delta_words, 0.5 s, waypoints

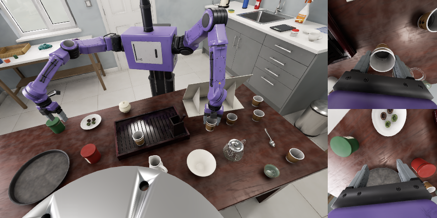R -676 629 601, 0 100 0, 99 0 -13, 78. L 226 711 586, 0 100 -1, 97 0 -22, 63. Base. Camera 834, -5 70 71, 100 8 0

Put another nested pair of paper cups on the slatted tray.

R right 0 tipaway 0 L left 58 up 71 near 64 tipaway 0 close 5 B500500500
